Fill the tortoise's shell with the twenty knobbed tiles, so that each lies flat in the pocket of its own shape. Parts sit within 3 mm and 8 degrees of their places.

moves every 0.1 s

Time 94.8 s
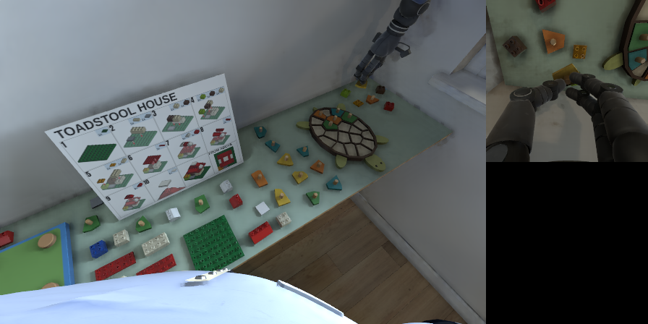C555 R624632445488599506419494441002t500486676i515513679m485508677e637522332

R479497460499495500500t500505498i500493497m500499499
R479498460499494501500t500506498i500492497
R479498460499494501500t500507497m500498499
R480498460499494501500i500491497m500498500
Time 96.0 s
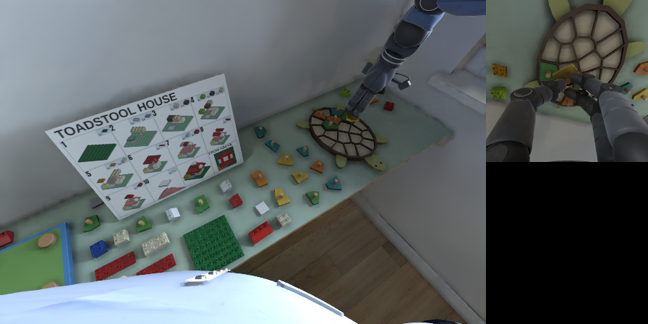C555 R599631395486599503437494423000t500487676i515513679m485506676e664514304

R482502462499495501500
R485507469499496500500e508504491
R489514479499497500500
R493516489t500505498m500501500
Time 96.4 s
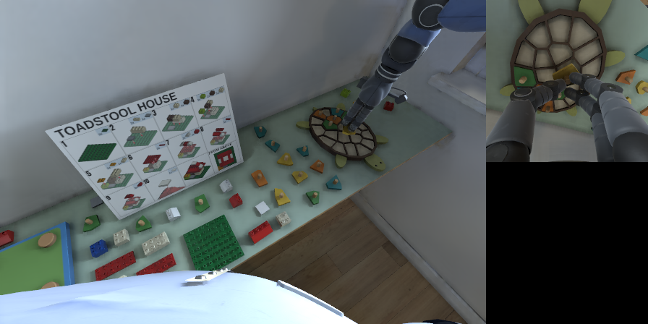C555 R594635383486599502441493419000t500487676i515513679m485506676e668516300

R496514495t500502500i500493498m500503501
R498510497i500494498
R499507498t500502499
R499504499
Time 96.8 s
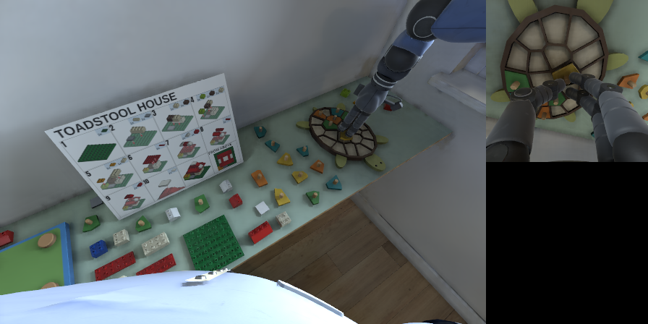C555 R593640382486599501441493419002t500486677i515513679m485508677e668519300

R499502500
hold
hold
hold
hold
hold
R499499500
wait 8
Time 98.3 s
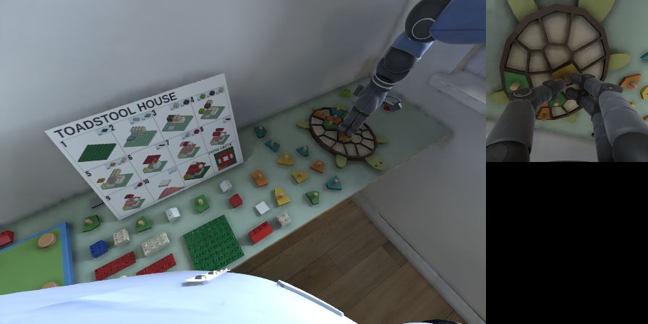C555 R593641383486599501441493419002t500486677i515513679m485508677e668519301

R499498499501499500500
R498499499501498500500
R498499499500498500500
R498500499500498500500
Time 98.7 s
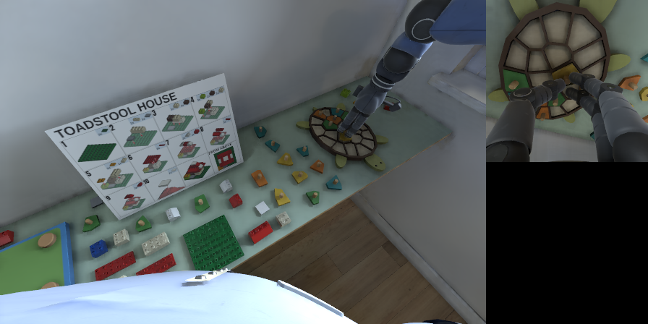C555 R593641383486599501443493418002t500486677i515513679m485508677e668520301

R498500499
R498501498
hold
R499500499
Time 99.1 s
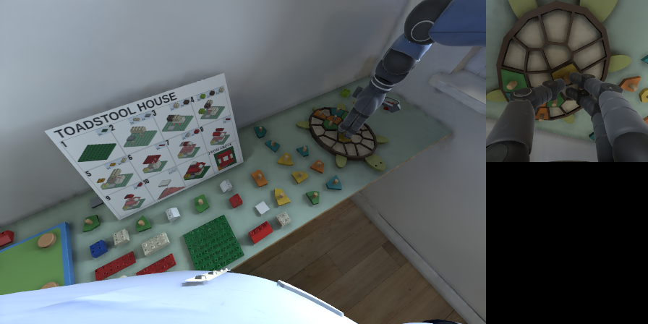C555 R593642382486599502444493418002t500486677i515513679m485508677e668520301

R499500500
R499501500
hold
R499500499e499499501
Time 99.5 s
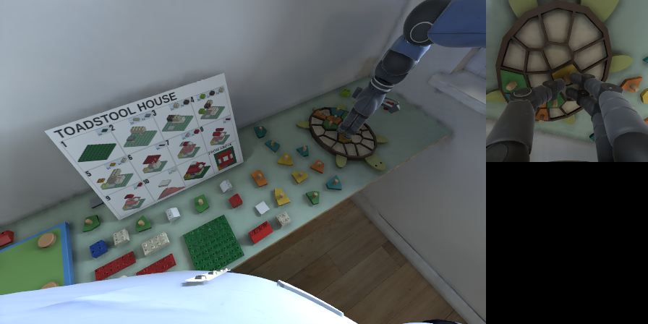C555 R593643383486599502444493418002t500486677i515513679m485508677e668520301

R499500499
R499500499
R499500499
R499500499
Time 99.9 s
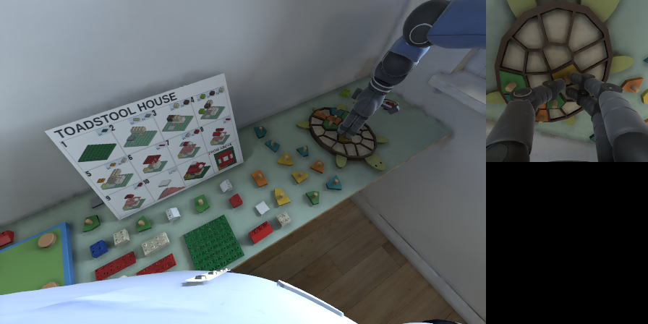C555 R593643382486599502444493418002t500486677i515513679m485508677e668520301

R498500499
R498500500
hold
R499500499
hold
R499499499t500504499
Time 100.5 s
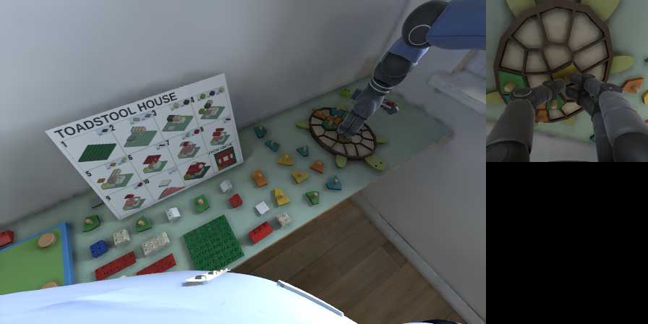C555 R593644383486599502444493418002t500486677i515513679m485508677e668520301

Ri500494498
hold
hold
R499499499
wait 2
Rt500501499i500498499
R500499499t500499500i500501500
Rt500498500i500502500m500502500
R499499499t500497500i500503500m500504500
Rt500496500i500504500m500505500
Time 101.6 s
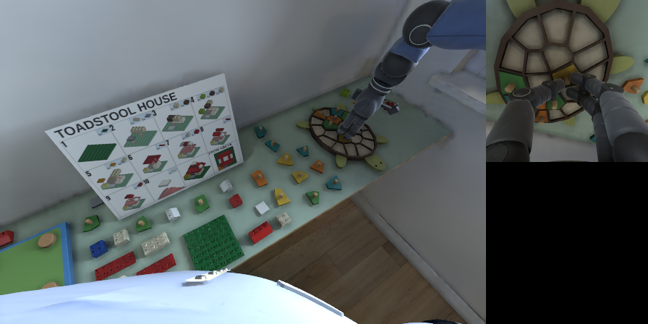C555 R593644382486599502444493418005t500484677i515515679m485510677e668520301

Rt500493500i500507500m500508501
Rt500493500i500505500m500507501
Rt500494501i500502500m500506501
Rt500495500
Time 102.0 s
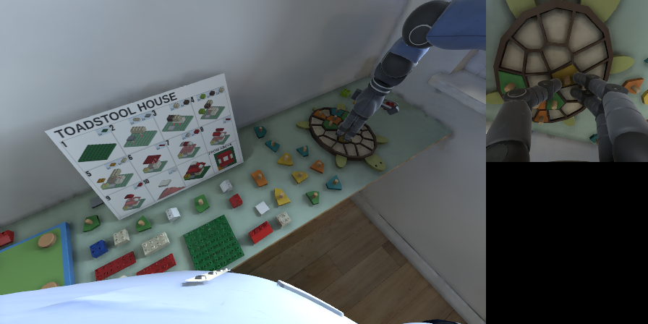C555 R593644382486599502444493418018t500478676i515520679m485518678e668520301

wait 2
Rt500499501
Rt500500501
Rt500501501
hold
R499495499
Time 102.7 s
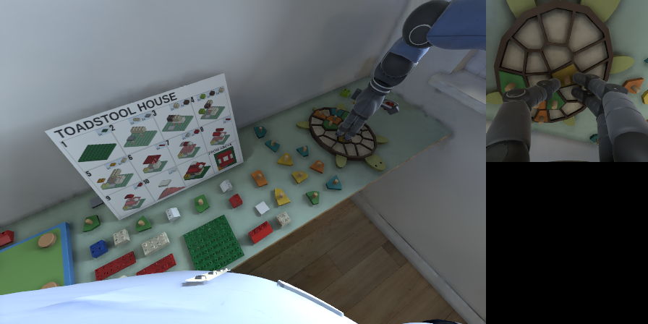C555 R593644382486599502444493418020t500476677i515520679m485519678e668520301

R499490499t500501500
R499484500500499500500t500502500
R501479502
R507477510500497499500
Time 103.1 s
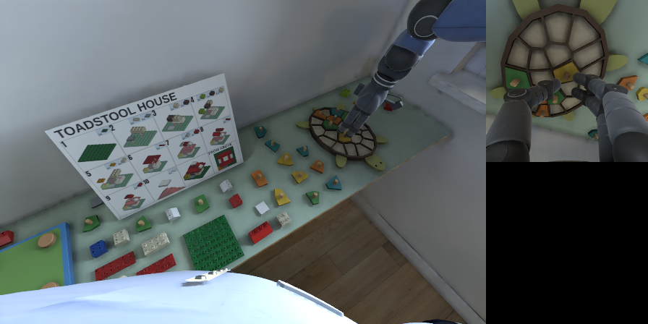C555 R593638383486599502445493417019t500478677i515520679m485519678e668518300

R514478519500495498500
R520486527499493498500e488490512
R524494533499492498500
R526499535500491497500
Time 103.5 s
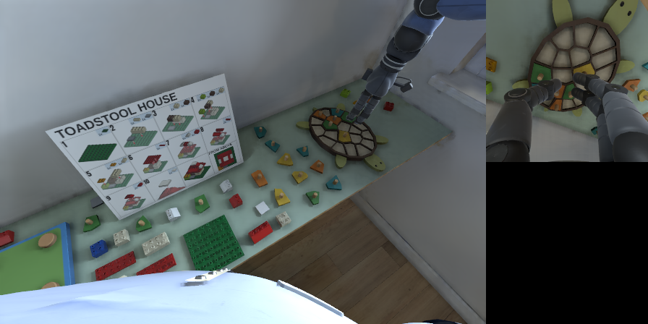C555 R602632394488599499453493412018t500479677i515520679m485519678e664513304

R527500533501490497500
R527499533501490497500e482497519
R527499533501490496500
R526499534501490496500
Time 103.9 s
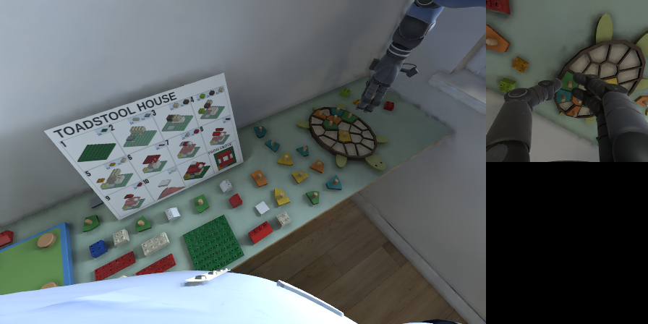C555 R614632408491600498466495406018t500479677i515520679m485519678e656511312

R526500533501490496500
R527500534502490497500
R527500534502490497500
R527499534501490497500
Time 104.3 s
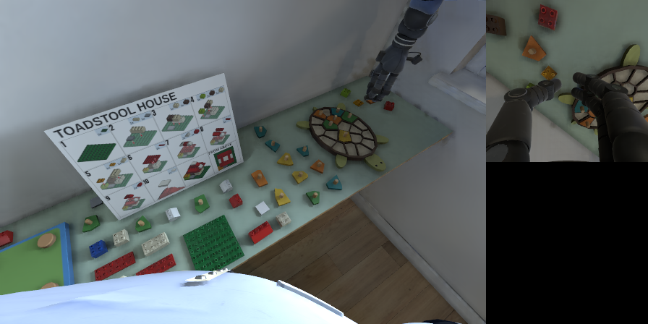C555 R626633423495600498481497402018t500479677i515520679m485519678e647512321

R525499533501491496500e476514526
R522503529502493497500
R519509522502494497500
R513512514501496498500
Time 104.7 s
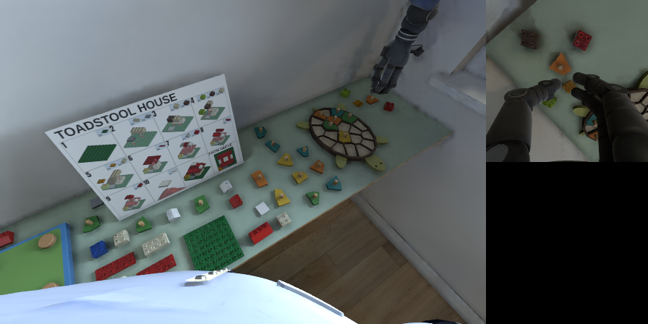C555 R637636436498600498492498400018t500479677i515520679m485519678e639518330

R506512507501497498500
R501510503
R499507500
R498505499
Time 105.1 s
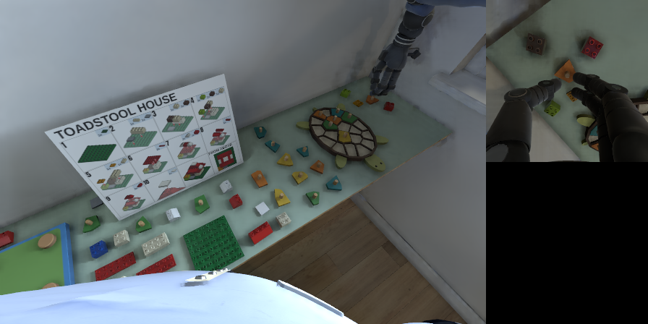C555 R639640438500600499495499400018t500479677i515520679m485519678e637521332

R499503499
R499501499
hold
hold
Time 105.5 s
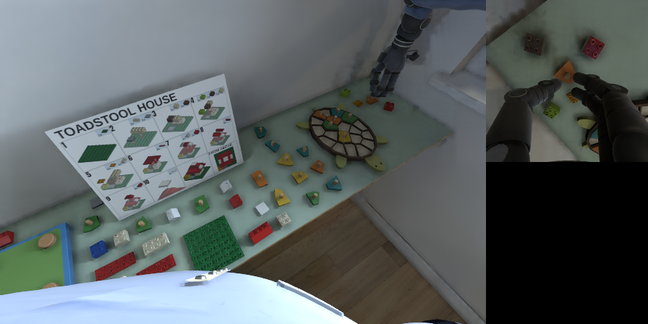C555 R639642438500600499495499400018t500479677i515520679m485519678e637522332

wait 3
R498498499
hold
hold
R499501499
R499504499
R499507499
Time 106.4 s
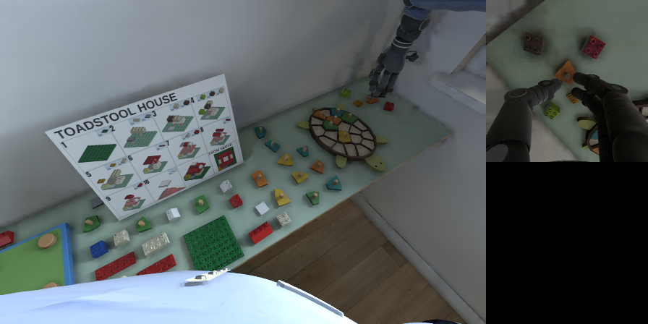C555 R639643438500600499495499400018t500479677i515520679m485519678e637522332

R499508499e500518504
R499508499
R500507499e500517504
R499504499
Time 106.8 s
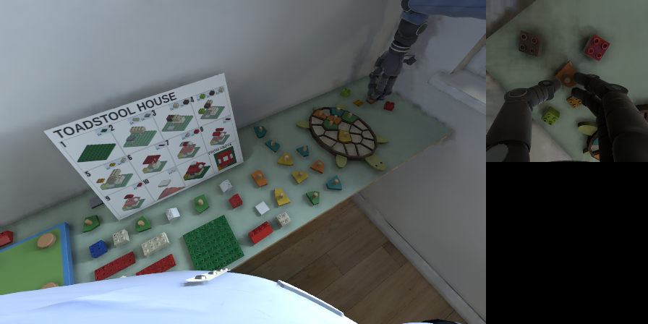C555 R638647438500600499495499400018t500479677i515520679m485519678e639527332

R499502499
R499500499
hold
Rt500505500i500495500m500496500
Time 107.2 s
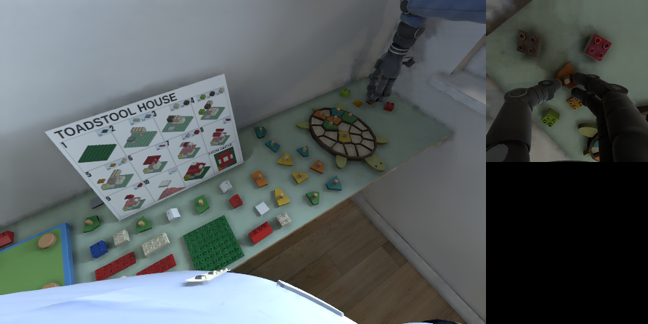C555 R639648438500600499495499400018t500479677i515519679m485519678e639528332

Rt500506500i500494500m500495500
Rt500506500i500494500m500495500
Rt500506500i500494500m500495500
Rt500506500i500498499m500495500
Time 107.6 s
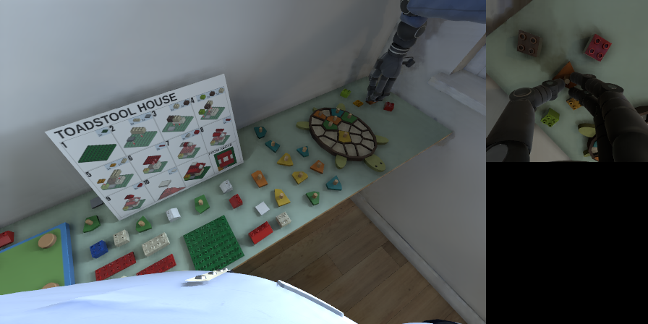C555 R639648438500600499495499400005t500485677i515514679m485513678e639528332

Rt500503500m500495500
Rt500500499m500495500
Rt500503498i500495498m500499499
Rt500506498i500493498m500498499
Rt500509497i500491497m500497498
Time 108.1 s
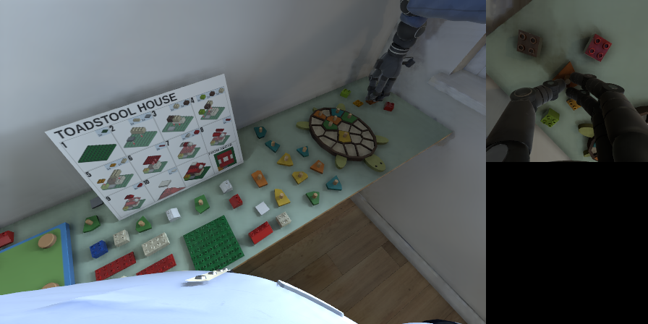C555 R639648438500600499495499400002t500487676i515514678m485509678e639528332

hold
Ri500491497
hold
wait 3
R499493499
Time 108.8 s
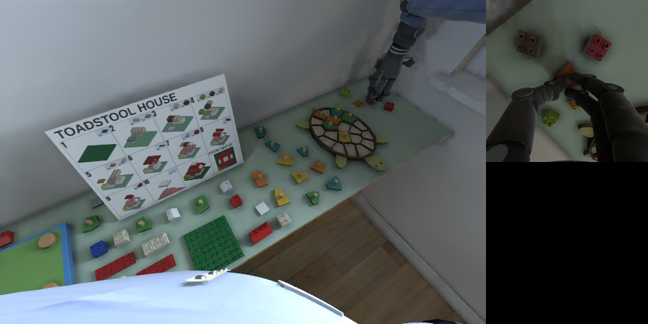C555 R639648438500600499495499400000t500488676i515514679m485506676e639528333

R499487499
R499480499500501500500
R497475498500502500500
R491470493500506500500
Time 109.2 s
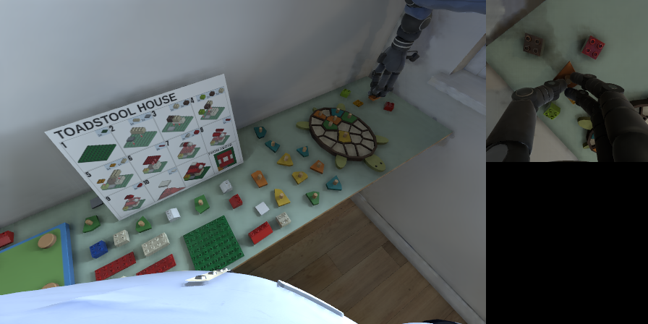C555 R638641438500600499493499400000t500489676i515515679m485506676e639524331

R485469486500511500500
R477477477500515500500
R469489470499517500500
R467496469499518500500
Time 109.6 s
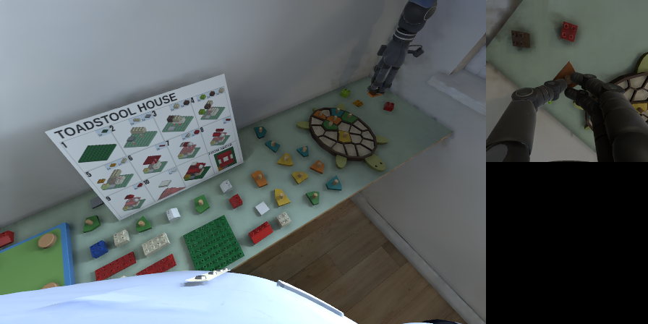C555 R629632429500600500473500404000t500489676i515515679m485506676e646519324

R467498471499518500500e513501488
R468498471499518500500e508492490
R469498471499519501500e506491491
R469498471499519501500
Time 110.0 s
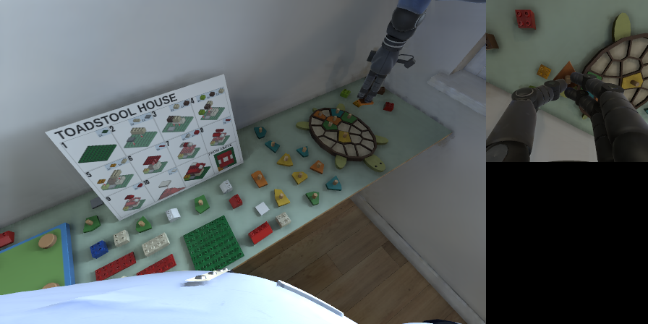C555 R616632417500600500448500415000t500489676i515515679m485506676e651516318

R471498472499518501500e508502492
R471498473500518500500e503493494
R469498472500518500500i500489496e501490495
R467498470499518501500
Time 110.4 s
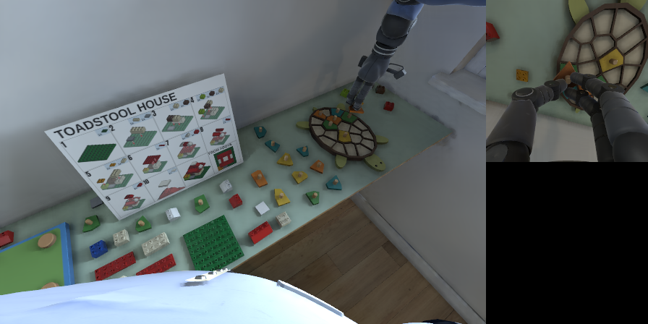C555 R604631405501600500427501432000t500489676i515515679m485506676e654512315

R466498469499518501500
R467500469499518500500e504505498
R468501469499517500500
R472507473499514501500
